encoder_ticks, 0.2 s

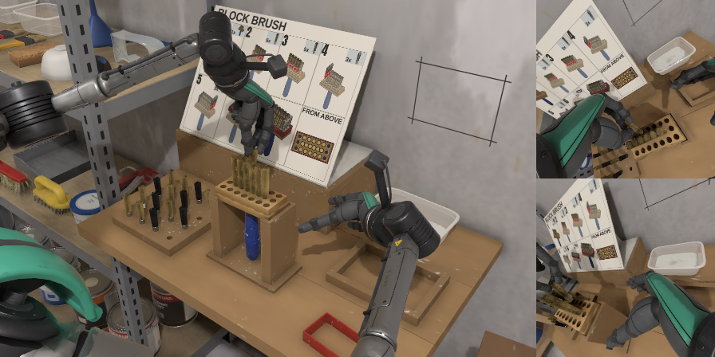R joints 57 47 -44 76 -71 55 -158, 615 -166 146, -19 86 -47, 98 13 -17, 96, tips 15 -12 123, 21 106 124, 4 106 125, -12 107 122, -28 104 102. L joints 91 5 -60 67 47 -100 55, 603 -22 236, -19 -2 -98, -98 -10 19, 3, tips 15 -38 124, 24 -59 126, 6 -53 124, -10 -43 56, -22 -42 51. Torso joints 230. Base. Camera -27 -575 692, 66 54 -53, 63 -78 -1
2700,2582,1551,2911,1244,2670,254,96,15,-12,123,21,106,124,4,106,125,-12,107,122,-28,104,102,3081,2108,1367,2815,2585,910,2674,3,15,-38,124,24,-59,126,6,-53,124,-10,-43,56,-22,-42,51,230,0,0,2048

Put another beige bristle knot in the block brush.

2700,2582,1551,2910,1244,2670,254,96,15,-12,123,21,106,124,4,106,125,-13,107,122,-28,104,102,3074,2111,1366,2823,2582,911,2678,0,18,-48,121,22,-49,122,6,-52,124,-11,-43,56,-21,-41,51,230,0,0,2048
